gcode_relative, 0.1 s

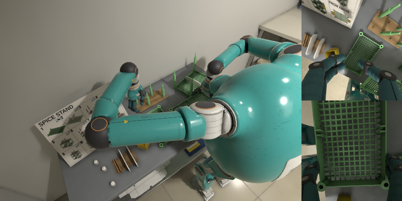R 254 -16 95, -1 19 -98, 100 1 0, 126, tips 0 -78 143, 12 78 144, -12 79 143. L 357 339 219, -1 0 -100, 46 -89 0, 26, tips 0 22 145, 12 -21 147, -12 -21 147. Base. Camera -174 498 883, 60 -26 -76, -52 -85 -12

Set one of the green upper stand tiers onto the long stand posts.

T1 G91 G1 X5.7 Y3.3 Z22.2 A0.1 B0.1 C0.4 S124.6
T2 G91 G1 X0.0 Y0.0 Z0.0 A0.0 B0.0 C0.0 S26.3
